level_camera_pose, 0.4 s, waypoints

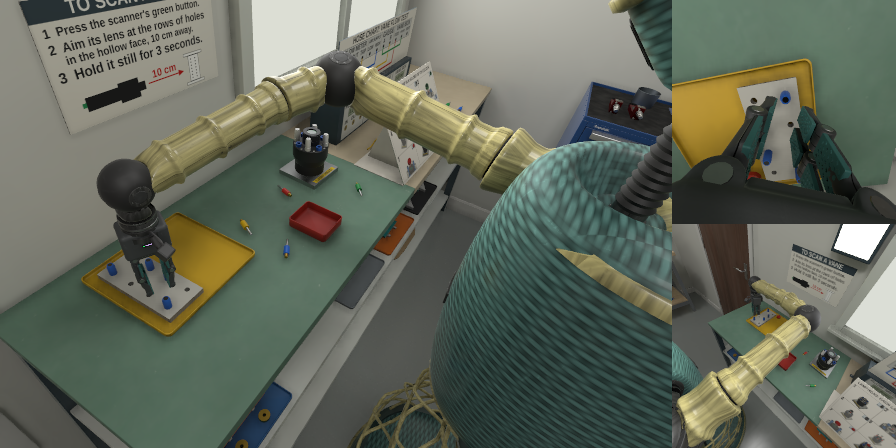R -300 644 521, 0 100 0, -83 1 -56, 30. Camera 743, 7 66 75, 99 -10 0
R425661380500600500417501444030

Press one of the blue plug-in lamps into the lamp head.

R425664380500600500417500444030
